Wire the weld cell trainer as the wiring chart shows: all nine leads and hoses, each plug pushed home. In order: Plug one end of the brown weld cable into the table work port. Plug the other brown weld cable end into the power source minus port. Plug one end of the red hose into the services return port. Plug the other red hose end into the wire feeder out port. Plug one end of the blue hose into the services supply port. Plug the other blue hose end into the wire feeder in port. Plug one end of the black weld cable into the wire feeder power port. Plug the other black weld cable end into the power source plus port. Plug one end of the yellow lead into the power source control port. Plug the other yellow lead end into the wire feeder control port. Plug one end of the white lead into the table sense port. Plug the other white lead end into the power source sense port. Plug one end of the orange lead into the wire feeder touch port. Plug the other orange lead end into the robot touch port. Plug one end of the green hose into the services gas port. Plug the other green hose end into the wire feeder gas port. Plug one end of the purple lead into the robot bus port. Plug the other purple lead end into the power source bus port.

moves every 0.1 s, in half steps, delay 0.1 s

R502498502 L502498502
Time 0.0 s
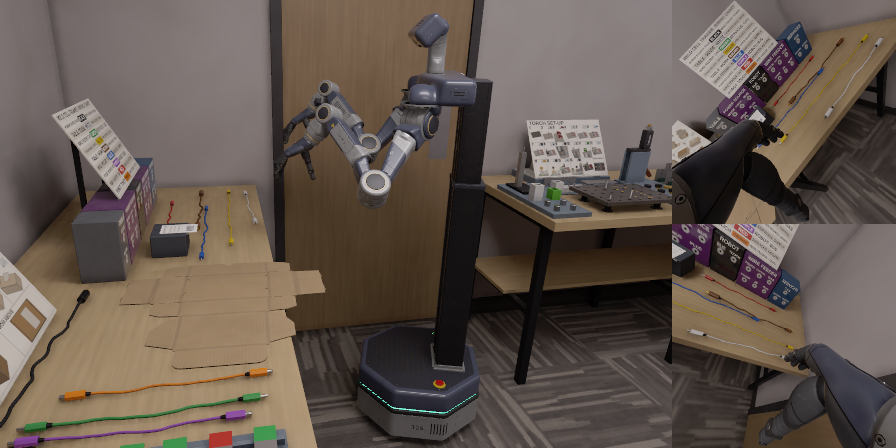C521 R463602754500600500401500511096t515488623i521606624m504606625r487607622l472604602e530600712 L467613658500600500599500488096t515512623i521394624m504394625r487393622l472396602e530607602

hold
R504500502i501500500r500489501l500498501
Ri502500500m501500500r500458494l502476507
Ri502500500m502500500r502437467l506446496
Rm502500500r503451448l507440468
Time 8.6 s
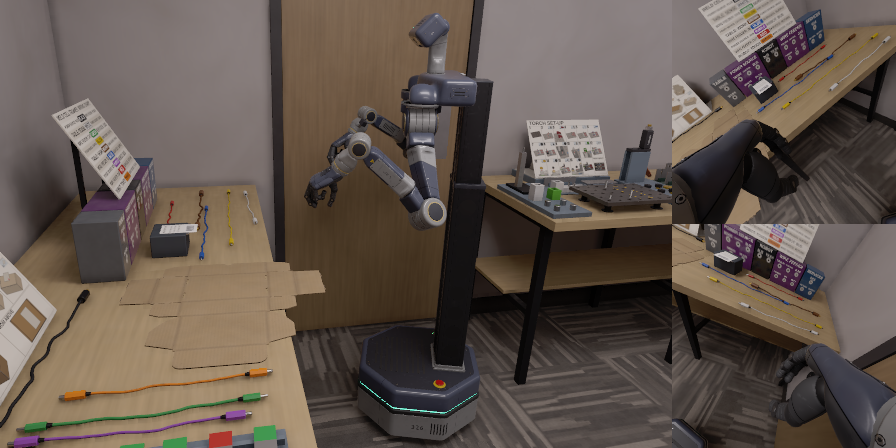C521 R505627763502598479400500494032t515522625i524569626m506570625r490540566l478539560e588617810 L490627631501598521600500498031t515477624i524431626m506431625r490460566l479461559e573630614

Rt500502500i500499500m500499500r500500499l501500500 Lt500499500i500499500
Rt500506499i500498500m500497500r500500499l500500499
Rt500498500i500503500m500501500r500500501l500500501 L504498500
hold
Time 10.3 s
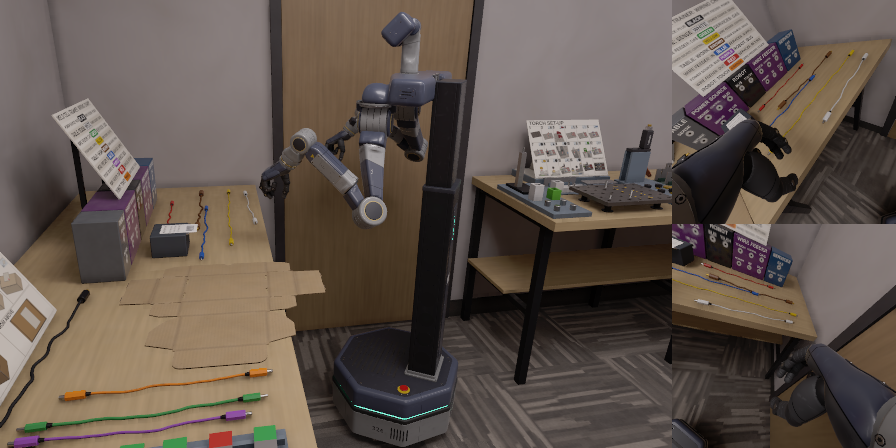C521 R497627776496598480402500521028t515525624i523569625m506568625r490540566l479539560e589617801 L448627653506598520596500471029t515475624i524431625m506431625r490459566l479461559e528629614

B550524424
B549523426
B547522429
B544521434
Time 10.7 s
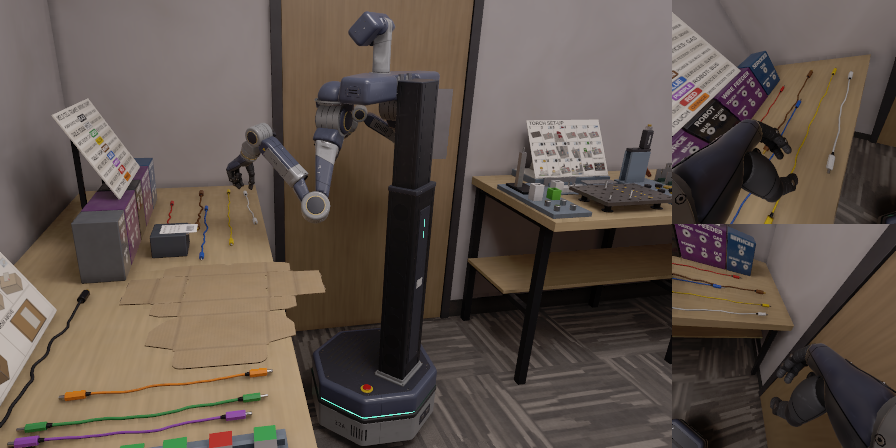C521 R493627789491598481410500543028t515525624i523569625m506568625r490540566l479539560e589617793 L417627681511598518587500450029t515475624i524431625m506431625r490459566l479461559e486629625

B539519441
B533517450
B526514460
B518510471
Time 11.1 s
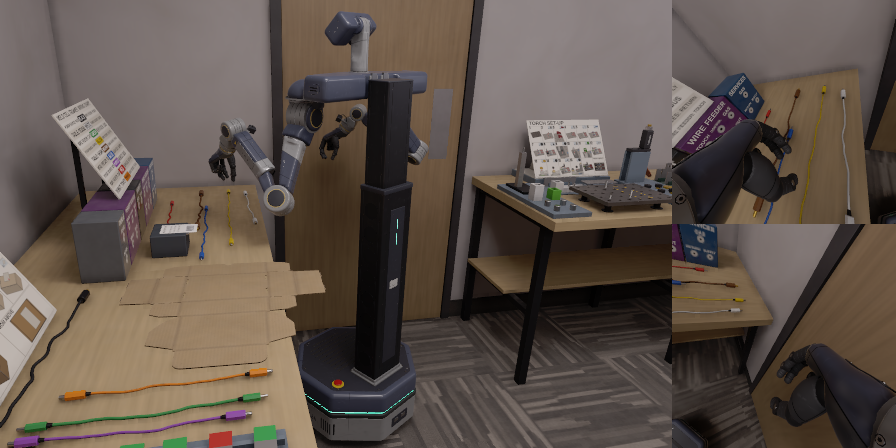C521 R492627800488598483418500558028t515525624i523569625m506568625r490540566l479539560e587617786 L398627706514598516577500436029t515475624i524431625m506431625r490459566l479461559e455629640

B511506483
hold
hold
L491506505500486503500i500501500m501501500e505512522 B500500500
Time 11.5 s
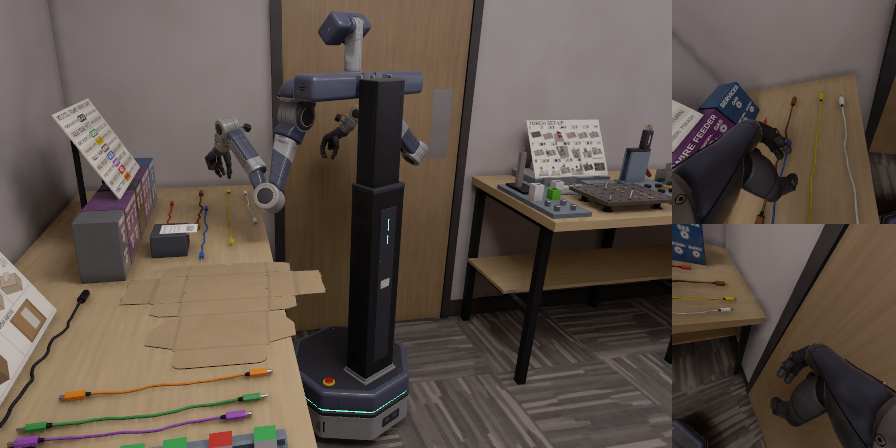C521 R492627803487598483421500561028t515525624i523569625m506568625r490540566l479539560e586617784 L395627712514598515574500433029t515475624i524431625m506431625r490459566l479461559e446630646

L478518514498468504500m501500500e513524544
L464530523497454505500t500495499i500503499m500503499
L457536526495444507500t500497500i500502500m500502500
L455542525494438508500t500496499i500503499m500503499
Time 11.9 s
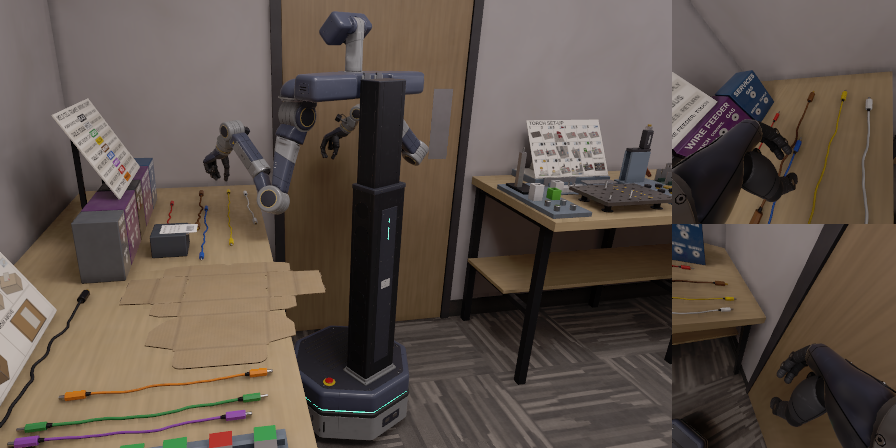C521 R492627803487598483421500561028t515525624i523569625m506568625r490540566l479539560e586617784 L388632716507598516589501454025t515473624i524433625m506433625r490459566l479461559e448633653

L455548525492436509500t500500501i500501500m500501500
L457554526494440508500t500497500i500501500m500502500
L458558525492444506500t500501501i500500501m500500501
L463558521494452505500e464494520
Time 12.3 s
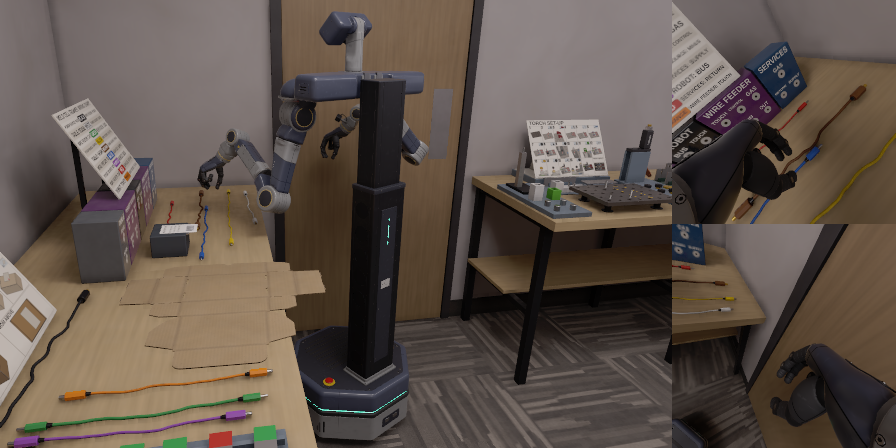C521 R492627803487598483421500561028t515525624i523569625m506568625r490540566l479539560e586617784 L378643722496599512600504499021t515470624i524434625m506435625r490459566l479461559e447635661

L470552517494460505500
L478540511495470504500
L485526507498478501500
L493514504498488501500
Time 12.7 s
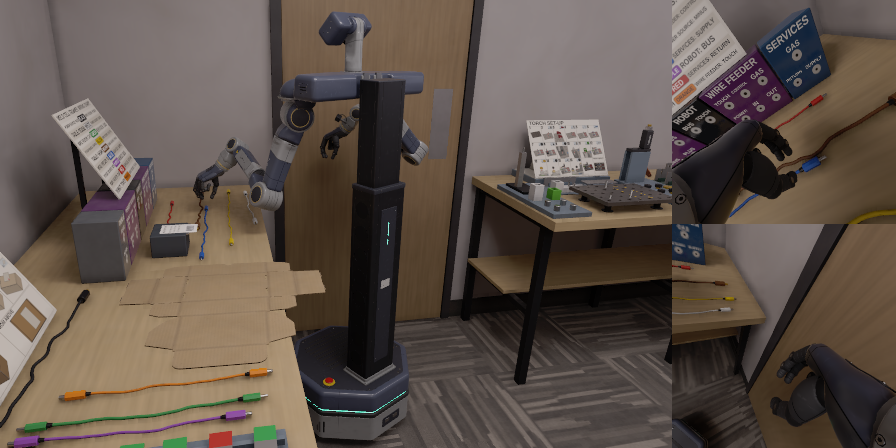C521 R492627803487598483421500561028t515525624i523569625m506568625r490540566l479539560e586617784 L372654725492599506596507526022t515472625i524434626m506434626r490459566l479461559e440634666

L497508503498494501500
hold
hold
hold
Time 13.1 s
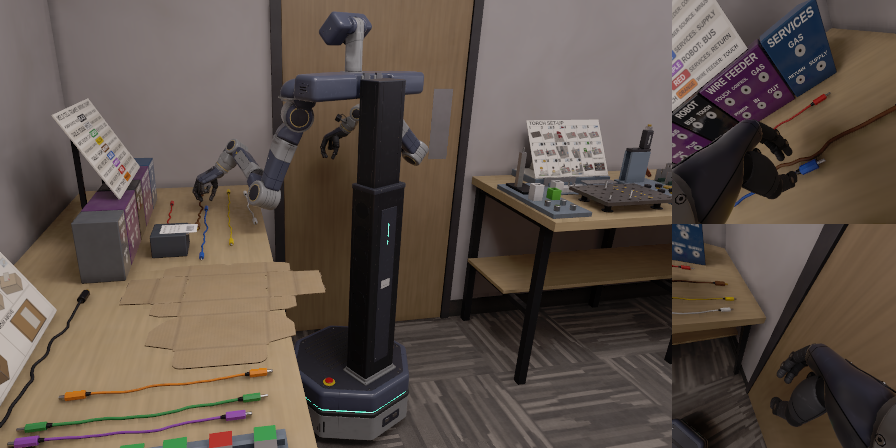C521 R492627803487598483421500561028t515525624i523569625m506568625r490540566l479539560e586617784 L371656726491599504595507530022t515472625i524434626m506434626r490459566l479461559e438634667

L502512512
L501526523502500499500
L500530521
L503530513
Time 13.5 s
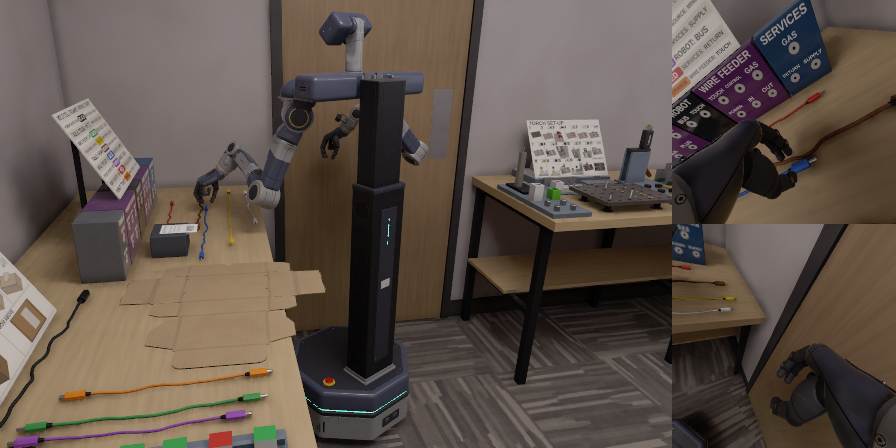C521 R492627803487598483421500561028t515525624i523569625m506568625r490540566l479539560e586617784 L371659729491600505595507530022t515472625i524434626m506434626r490459566l479461559e438634668

L508524506
L513516502
L514510501
L513508500
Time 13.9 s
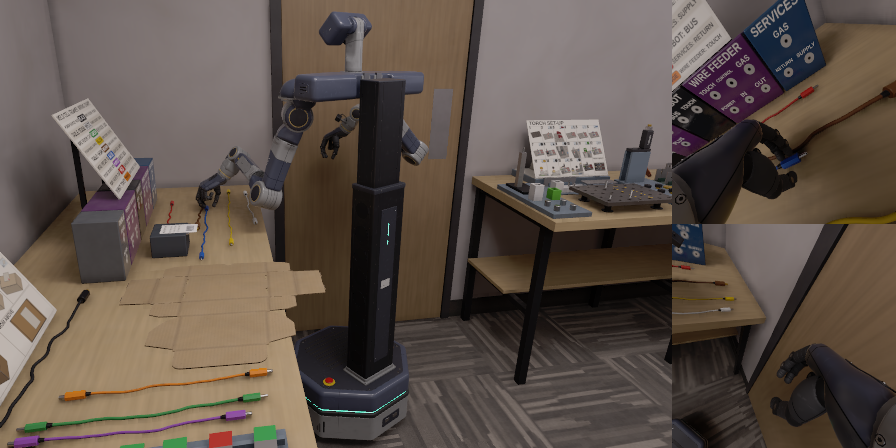C521 R492627803487598483421500561028t515525624i523569625m506568625r490540566l479539560e586617784 L372664731491600505595507530022t515472625i524434626m506434626r490459566l479461559e440634669

L508512501
L504516499e502498496
hold
hold
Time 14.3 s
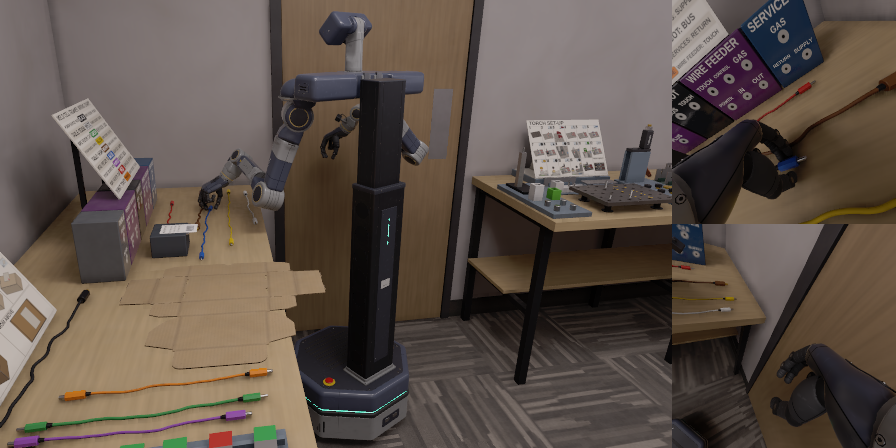C521 R492627803487598483421500561028t515525624i523569625m506568625r490540566l479539560e586617784 L374666731491599505595507530023t516472625i524434626m507434626r490459566l479461559e441635669

Lt499500500
Lt499494500i500506500m500506500
hold
Li500506500m500506500
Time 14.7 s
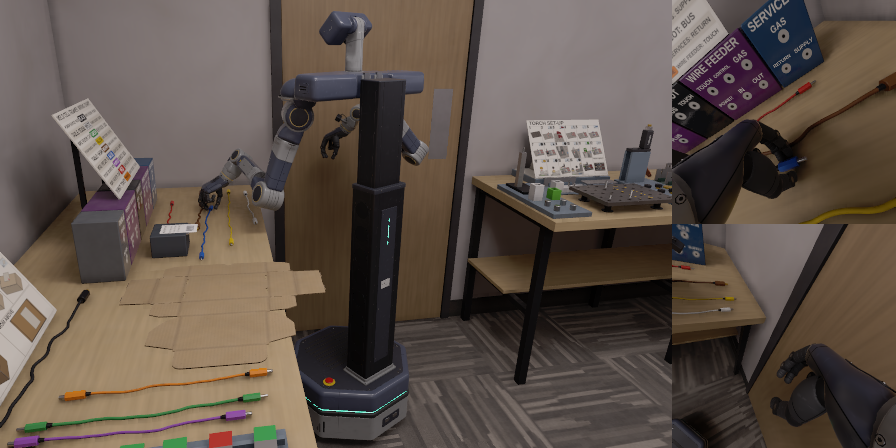C521 R492627803487598483421500561028t515525624i523569625m506568625r490540566l479539560e586617784 L374666731492600505595507530018t515471625i524438626m507437626r490459566l479461559e441635669

Lt500493499i500506499
Lt500498499i500506499m500501499
Li500504500
Lt500490497i499503499m499506498
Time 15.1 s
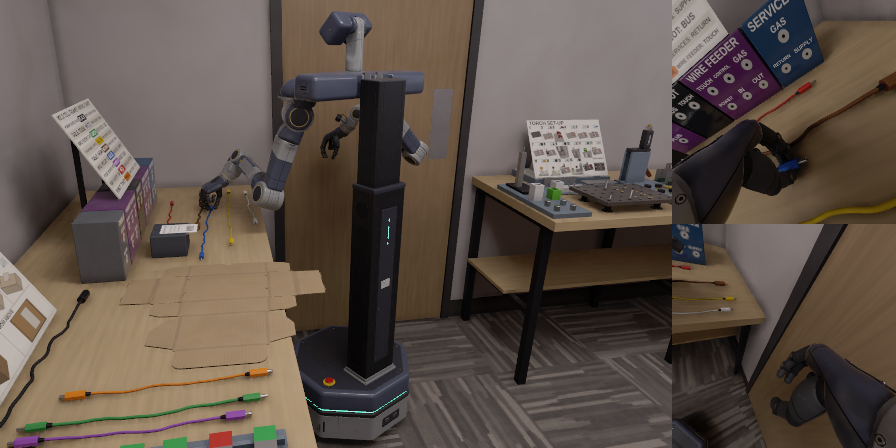C521 R492627803487598483421500561028t515525624i523569625m506568625r490540566l479539560e586617784 L374666731492600505595507530013t515469625i524443626m507439626r490459566l479461559e441635669

Lt501482495i498506498m499509497r500500497l500500497
Lt502476492i498508496m499511496
Li498509496r500500497
Li498510496r500500497l501499498
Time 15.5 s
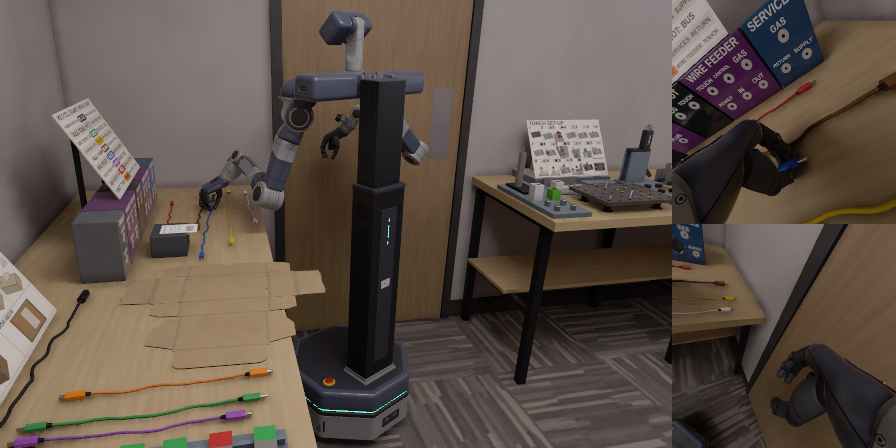C521 R492627803487598483421500561028t515525624i523569625m506568625r490540566l479539560e586617784 L374667731492600505595507530010t516467625i524443625m506441626r490460563l479460557e441635669

Ll501499498
Lr500500497l500499498
hold
Lr500500497l500500498
hold
Lt501479492r499499498l500499498
L500494500
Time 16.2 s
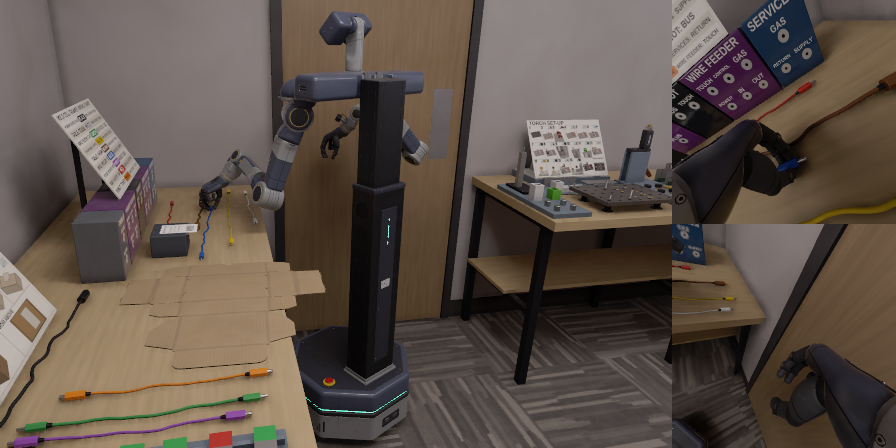C521 R492627803487598483421500561028t515525624i523569625m506568625r490540566l479539560e586617784 L374667731492600505595507530010t516467624i524443625m506441626r491460558l479459553e441635669

L498482504
L496468514t501479493r500499499l500500499
L498460528
L497460552500502500500
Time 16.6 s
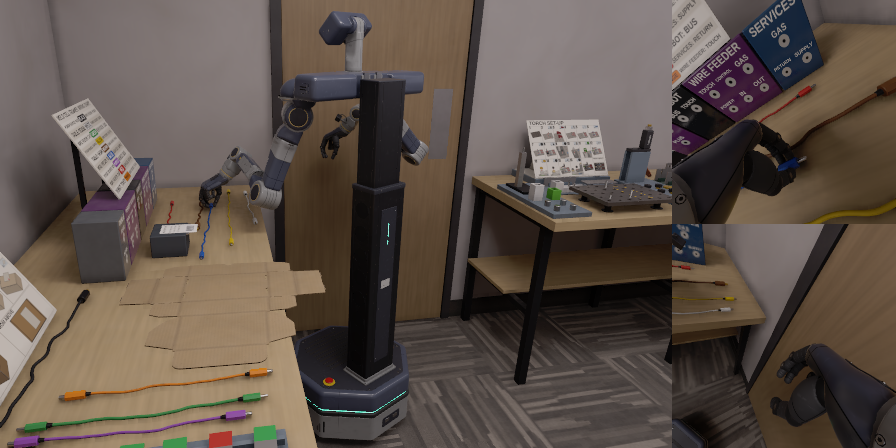C521 R492627803487598483421500561028t515525624i523569625m506568625r490540566l479539560e586617784 L373663733491600505595507530010t515467624i524443625m506441626r490459557l478458552e438634670

L493464579500506500500
L493472600500506500500
L493482616500508500500e436452585
L494490620501508502500e450450589
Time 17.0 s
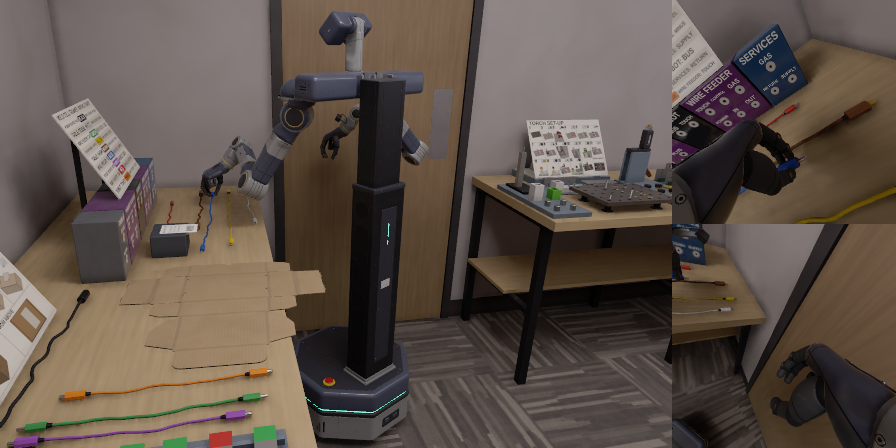C521 R492627803487598483421500561028t515525624i523569625m506568625r490540566l479539560e586617784 L372656749492600505596507527010t515467625i524443625m506441626r490458556l478458551e425627681

L493496616503508500500
L493506600502508499500
L495518578501506502500
L495528554501504502500
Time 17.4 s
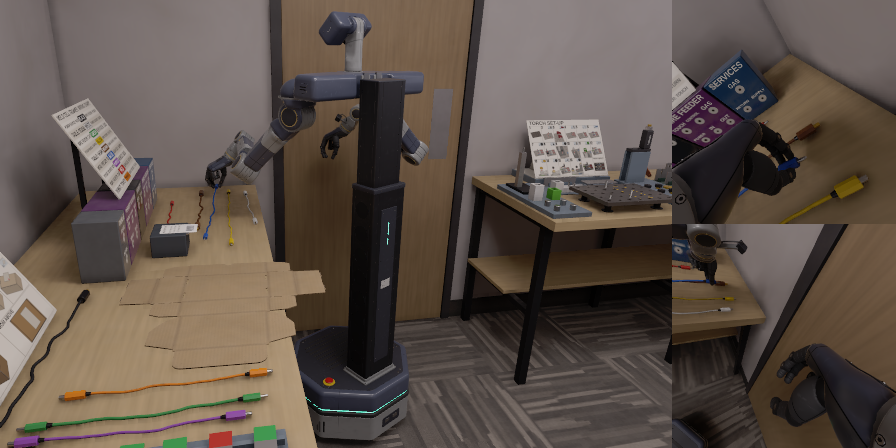C521 R492627803487598483421500561028t515525624i523569625m506568625r490540566l479539560e586617784 L370656774493600505597506521010t515467625i524443625m506441626r490458556l478458551e417617701

L495536531
L496534514
L498528504501502502500
L500518500
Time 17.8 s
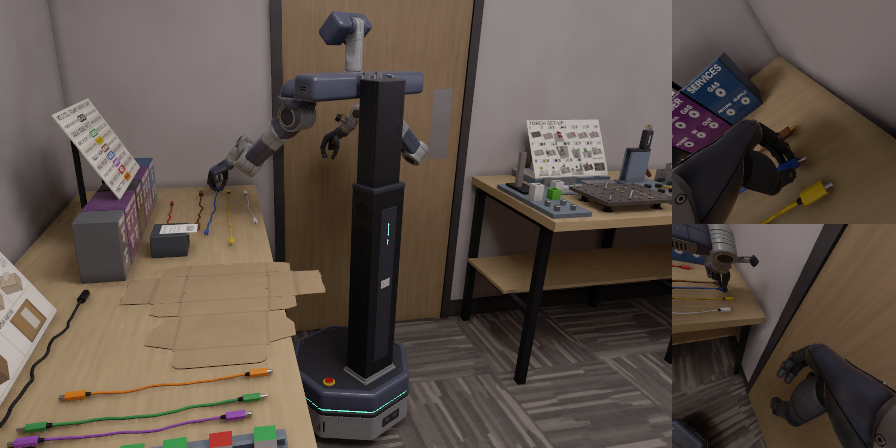C521 R492627803487598483421500561028t515525624i523569625m506568625r490540566l479539560e586617784 L369663783492600505598507520010t515467625i524443625m506441626r490458556l478458551e419614709

hold
hold
hold
Lt500489497i499506498m500505498
Lt499500500i500501500m500501500
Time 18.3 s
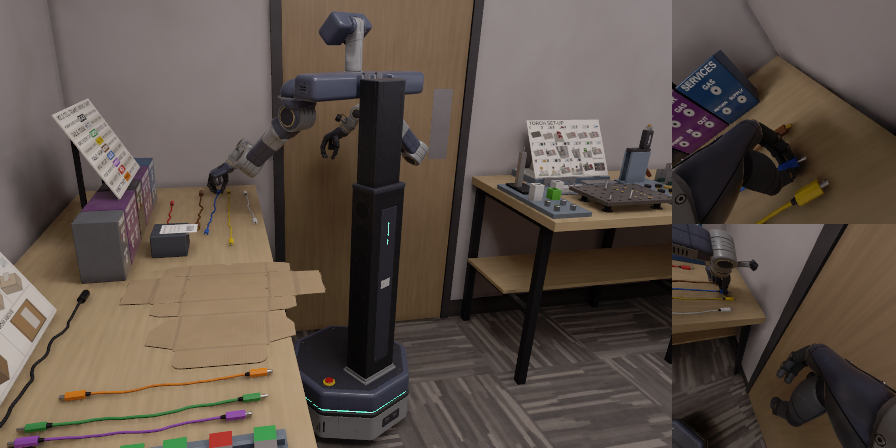C521 R492627803487598483421500561028t515525624i523569625m506568625r490540566l479539560e586617784 L369665784492599506598507519010t515467625i524443625m506441626r490458556l478458551e419614709

Lt500501500i500498500m500498500
L502498499t500502500i500497500m500497500
Lt500503500i500496500m500496500
Lt500505500i500493500m500495500r500501502l500501501
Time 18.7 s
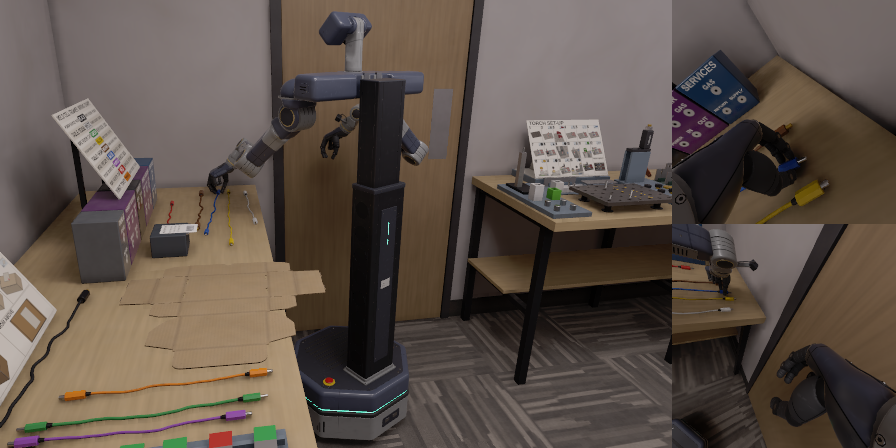C521 R492627803487598483421500561028t515525624i523569625m506568625r490540566l479539560e586617784 L369665784492599506598507519014t515469625i524441626m506439626r490458556l478458551e419614709

Lt500503500l501503503
Lt500501499m500498499r500501506l501502505
Li500499500r500501504l500501503
Ll500500502
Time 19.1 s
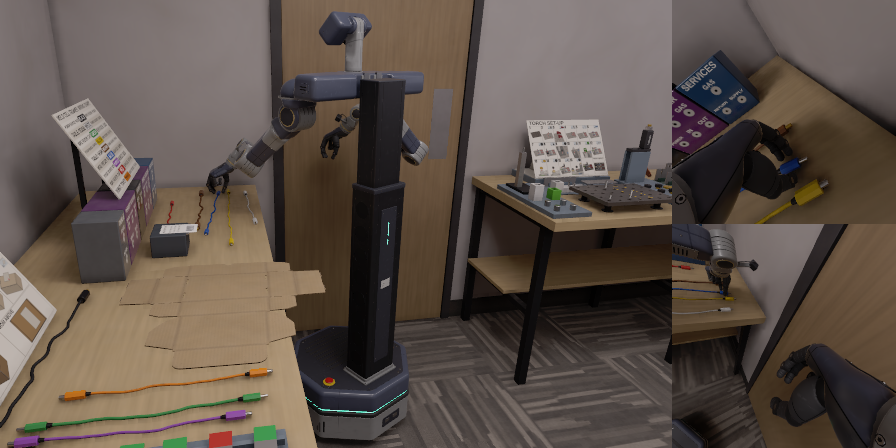C521 R492627803487598483421500561028t515525624i523569625m506568625r490540566l479539560e586617784 L369665784492599506598507519024t515473625i524434626m506434626r490459559l479461554e419614709

Lr500500502l500499503
Lr500500502
L500490497r500500502l501500502
L500476497r500500502l500500501
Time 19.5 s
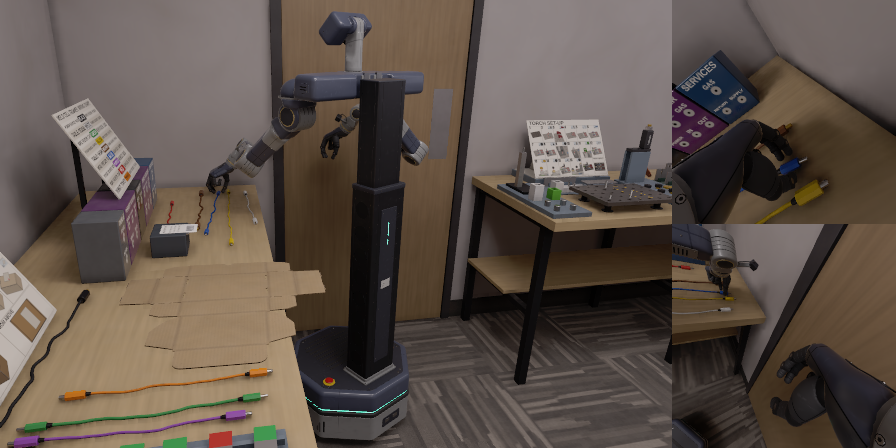C521 R492627803487598483421500561028t515525624i523569625m506568625r490540566l479539560e586617784 L369665784492599506598507519023t515473624i524434626m506434625r490460563l478460558e419614709

L500454494r500500502l500500501
L502430487r500500502l500500501e481484493
L503410482
L503400479
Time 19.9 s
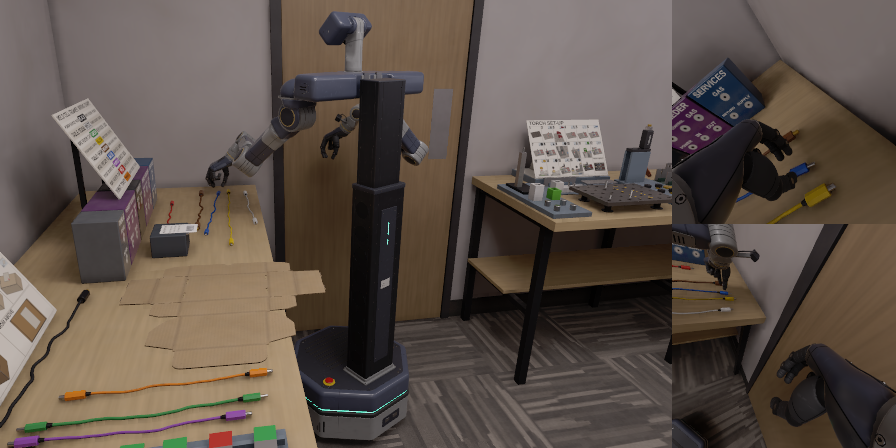C521 R492627803487598483421500561028t515525624i523569625m506568625r490540566l479539560e586617784 L369655783492599506598507519023t515473624i524434626m506434625r490460565l478460559e417613707

L503404479
L504418481
L504444486
L502476493
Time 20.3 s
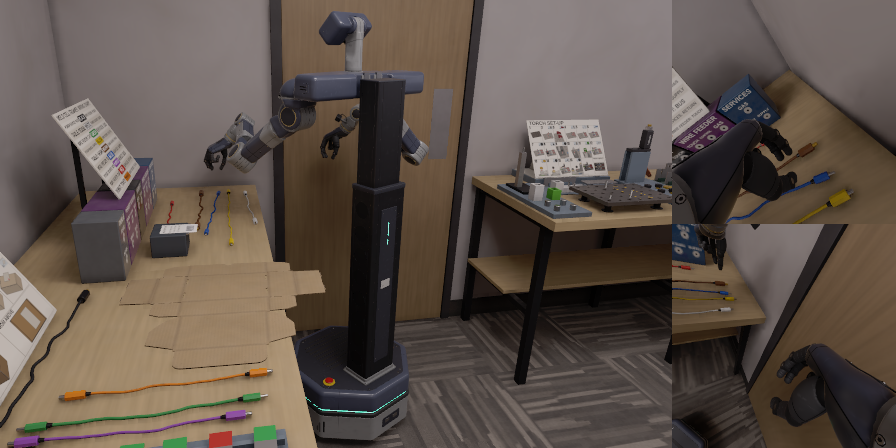C521 R492627803487598483421500561028t515525624i523569625m506568625r490540566l479539560e586617784 L370635779491599506598507519023t515473624i524434626m506434625r490460566l478461559e413609706

hold
hold
hold
Rt500497501i501503501m500501501
Rt500484502i501518500m500511501r499501504l500500501
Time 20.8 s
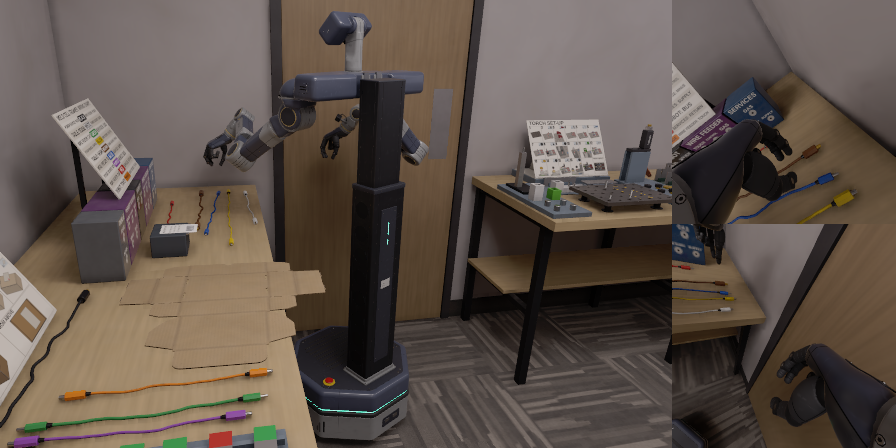C521 R492627803487598483421500561028t515525624i523569625m506568625r490540566l479539560e586617784 L370632778492599506598507519023t515473624i524434626m506434625r490460566l478461559e412608706

Rt499464498i500539494m500526499r498507526l501500515
Rt499451488i498546487m499549489r497543547l497520540
Rt499459484i497538484m498545486r498577536l492562538
Rt498475486i497520489m498533485r499578509l489582507
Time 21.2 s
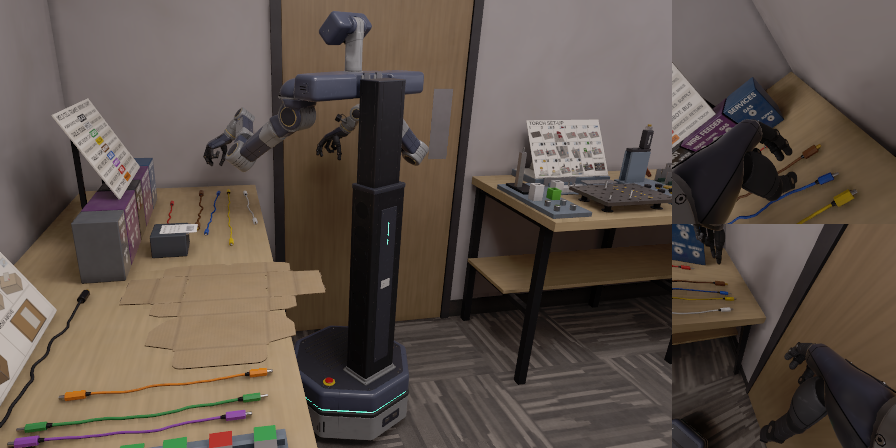C521 R492627803487598483421500561096t514482620i523614617m506608621r490564608l477547592e586617784 L370632778492599506598507519023t515473624i524434626m506434625r490460566l478461559e412608706

Rt501489491i499511493m499515491r499542494l493563482
Rt501495494r500514494l499526481
Ri500503498r500508496l501507492
L507496484502506499500e494504481
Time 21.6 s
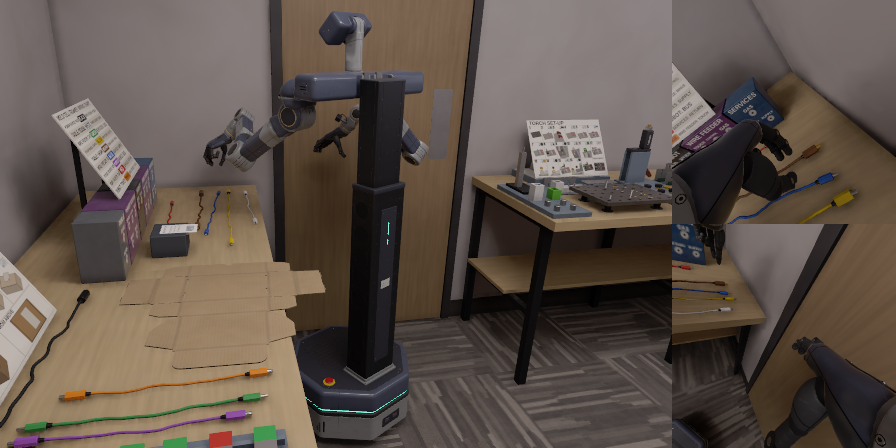C521 R492627803487598483421500561096t515464607i521629608m504630609r488625608l469623586e586617784 L370632778492599506598507519023t515473624i524434626m506434625r490460566l478461559e412608706

Rl500502497 L515494459503516497500e493522448
Rr500501499 L523494428504528499500i500499500m500499500e501542415
L532492402506538498500e518556388
L539490386506546495500t500501500e538560374
